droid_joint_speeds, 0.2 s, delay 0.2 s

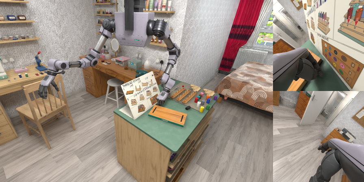R joints 21 22 82 23 -67 -3, 592 -425 960, 0 0 -100, 100 0 0, 96, tips 15 -12 123, 26 105 124, 5 106 125, -16 106 122, -40 102 103. L joints -53 18 109 43 -23 -43, 113 305 757, 0 0 -100, -90 44 0, 0, tips 10 -54 119, 19 -35 119, 5 -45 70, -11 -40 60, -27 -38 55. Torso joints 734. Base. Camera 1189 512 1510, -81 -33 -49, -39 92 2

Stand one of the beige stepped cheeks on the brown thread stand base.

[0.01, 0.00, -0.01, 0.00, 0.00, 0.00, 0.00, 0.000, 0.000, 0.000, 0.000, 0.000, 0.000, 0.000, 0.000, 0.000, 0.000, 0.000, 0.000, 0.000, 0.000, 0.000, 0.06, -0.02, 0.00, -0.05, -0.05, 0.04, 1.00, -0.005, 0.038, 0.016, 0.000, -0.036, 0.019, 0.000, 0.000, 0.000, -0.001, -0.006, 0.000, 0.000, 0.000, 0.000, 0.000, 0.000, 0.000, 0.00]
